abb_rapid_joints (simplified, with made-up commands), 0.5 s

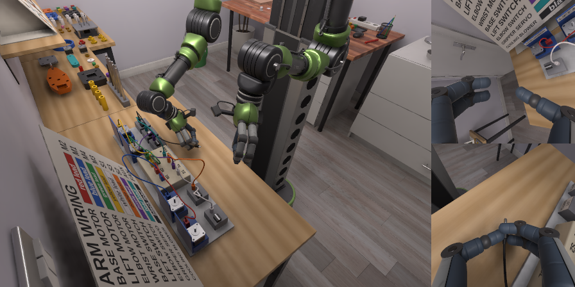R joints -22 14 57 16 -107 -42, 375 27 840, -27 59 -76, 68 68 29, 0, tips 0 -7 129, 12 3 128, -12 12 131. L joints 7 -17 129 -2 -97 45, 445 334 1067, 57 55 -61, -29 -56 -77, 37, tips 0 27 129, 12 -26 131, -12 -27 130. Torso joints 795. Base. Camera 721 608 1502, -43 -57 -70, -81 59 2
T_ROB_R: MoveAbsJ [-22.1,13.6,56.6,15.7,-107.2,-42.3], v10, fine, tool0;
T_ROB_R: g_MoveTo 0.0;
T_ROB_R: Set_thumb [0.0,-6.6,128.6];
T_ROB_R: Set_index [11.5,2.5,128.0];
T_ROB_R: Set_middle [-11.5,12.3,130.9];
T_ROB_L: MoveAbsJ [6.7,-17.2,128.9,-1.5,-96.9,44.9], v10, fine, tool0;
T_ROB_L: g_MoveTo 36.8;
T_ROB_L: Set_thumb [0.0,27.4,129.1];
T_ROB_L: Set_index [11.5,-26.4,130.6];
T_ROB_L: Set_middle [-11.5,-26.6,130.5];
Set_torso [794.9];
Set_base [0.0,0.0,0.0];

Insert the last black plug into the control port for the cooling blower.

T_ROB_R: MoveAbsJ [-26.7,5.4,74.6,5.4,-100.5,-40.8], v150, fine, tool0;
T_ROB_R: Set_thumb [0.0,-2.0,125.9];
T_ROB_R: Set_index [11.5,1.4,126.7];
T_ROB_R: Set_middle [-11.5,2.1,125.2];
T_ROB_L: g_MoveTo 36.6;
T_ROB_L: Set_thumb [0.0,27.1,128.7];
T_ROB_L: Set_index [11.5,-26.3,130.5];
T_ROB_L: Set_middle [-11.5,-26.7,130.4];
Set_base [0.0,0.1,0.0];
